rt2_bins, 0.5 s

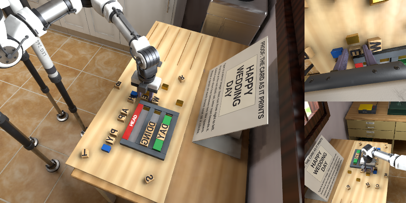R 621 285 34, -1 0 -100, 96 27 -1, 40. Base. Camera 897 -122 710, -28 49 -82, 81 58 7

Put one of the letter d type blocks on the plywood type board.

0 162 98 151 128 128 128 163 128 128 128
